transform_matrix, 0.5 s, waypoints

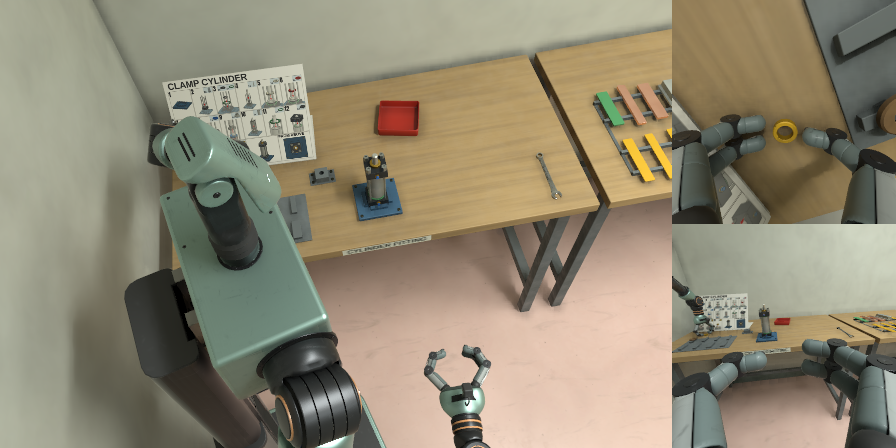R 384 -116 1083, 34 94 -3, 94 -34 0, 34, tips 0 -26 129, 12 25 131, -12 25 131. L 64 699 855, 0 0 -100, -70 -71 0, 35, tips 0 27 129, 12 -26 131, -12 -26 131. Base. Camera 68 -492 2317, 14 53 -84, 92 -39 -9
right matrix: 0.007 0.939 0.343 0.384 0.032 -0.343 0.939 -0.116 0.999 0.005 -0.032 1.083; gripper: 0.034; thumb: 0.000 -0.026 0.129; index: 0.012 0.025 0.131; middle: -0.012 0.025 0.131
left matrix: 0.712 -0.703 -0.002 0.064 -0.703 -0.712 -0.002 0.699 0.000 0.003 -1.000 0.855; gripper: 0.035; thumb: 0.000 0.027 0.129; index: 0.012 -0.026 0.131; middle: -0.012 -0.026 0.131
base: 0.000 0.000 0.000

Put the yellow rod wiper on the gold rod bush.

right matrix: 0.008 0.939 0.343 0.384 0.031 -0.343 0.939 -0.116 0.999 0.003 -0.032 1.082; index: 0.012 0.026 0.131; middle: -0.012 0.024 0.131
left matrix: 0.712 -0.702 -0.003 0.064 -0.702 -0.712 -0.001 0.699 -0.002 0.003 -1.000 0.855; gripper: 0.016; thumb: 0.000 0.018 0.129; index: 0.012 -0.018 0.130; middle: -0.012 -0.018 0.130
